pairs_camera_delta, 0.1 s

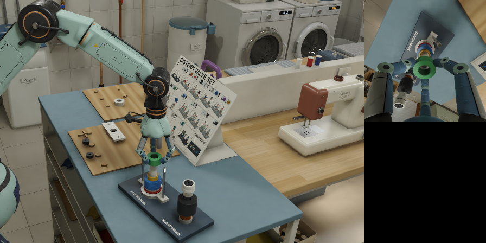R -86 110 1346, -6 87 48, 76 -27 59, 41, tips 0 -30 146, 23 14 146, -24 14 146. Base. Camera 902, 6 -87 -48

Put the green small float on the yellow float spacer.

position x=-1 y=+4 z=+2 grip=-15 thumb thumb_x=+0 thumb_y=+12 thumb_z=-4 index index_x=-16 index_y=-8 index_z=-6 middle middle_x=+18 middle_y=-10 middle_z=-8 | base forward=+0 left=+0 turn_left=+0.0
